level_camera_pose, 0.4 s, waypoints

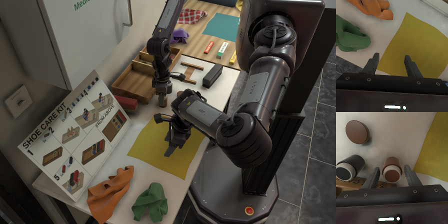R -24 977 970, 0 100 0, -11 0 -99, 58. L 0 887 633, -34 94 0, 2 0 100, 59. Base. Camera 1781, 0 74 67, 100 0 0
R494744492500600500489500401058 L500722408466594500502500600059 B500500500

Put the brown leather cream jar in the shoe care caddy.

R494744493500600500489500401054
